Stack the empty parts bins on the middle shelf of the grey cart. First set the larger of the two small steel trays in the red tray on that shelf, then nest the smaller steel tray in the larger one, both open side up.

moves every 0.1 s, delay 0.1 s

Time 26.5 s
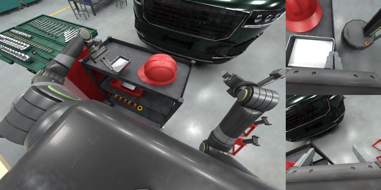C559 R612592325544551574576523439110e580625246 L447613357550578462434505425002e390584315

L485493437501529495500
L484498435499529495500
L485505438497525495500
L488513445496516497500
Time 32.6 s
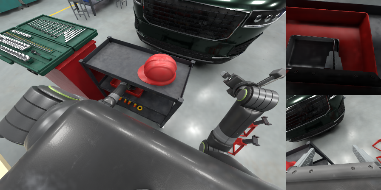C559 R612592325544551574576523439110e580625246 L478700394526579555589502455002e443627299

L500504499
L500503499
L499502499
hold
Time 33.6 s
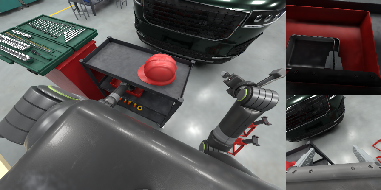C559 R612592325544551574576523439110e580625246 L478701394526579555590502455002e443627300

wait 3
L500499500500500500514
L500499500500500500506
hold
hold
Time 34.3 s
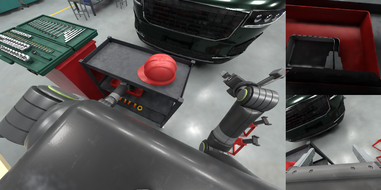C559 R612592325544551574576523439110e580625246 L478701394526579555590502455010e443627300

hold
L500495499503500499500
L500490499506500497500
L497484494507500496500
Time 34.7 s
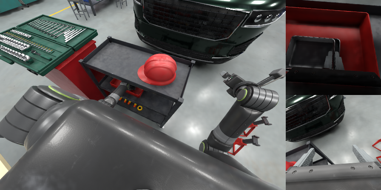C559 R612592325544551574576523439110e579625246 L478698394528575559590502456006e442627298

L493479487508500496500
L488476475509500496500
L483474464509500495540
L479476456508500495540
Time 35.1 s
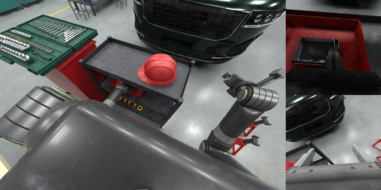C559 R612592325544551574576523439110e580625246 L472688382533566568590501456006e431631281

L478479452506500496540
L479483454504501497540
L481487459502501498540
L485491468501500498540
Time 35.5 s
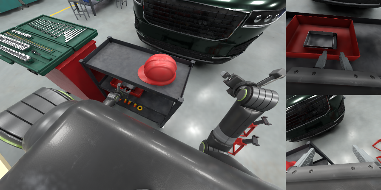C559 R612592325544551574576523439110e580625246 L463681363535561571589500455058e419629261

L490494478501500499540
L495496489501500500540
L498498496500500500531
hold
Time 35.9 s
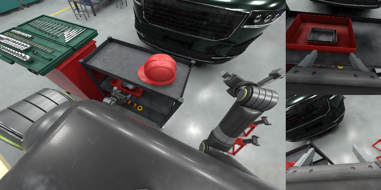C559 R612592325544551574576523439110e580625246 L461680359535560571590500455108e416627255

hold
hold
hold
hold
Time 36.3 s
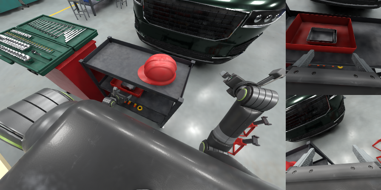C559 R612592325544551574576523439110e580625246 L461680359536561571590500455110e415627255

hold
hold
hold
hold
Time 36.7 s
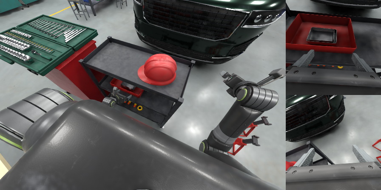C559 R612592325544551574576523439110e580625246 L461680359536561571590500455110e415627255

done
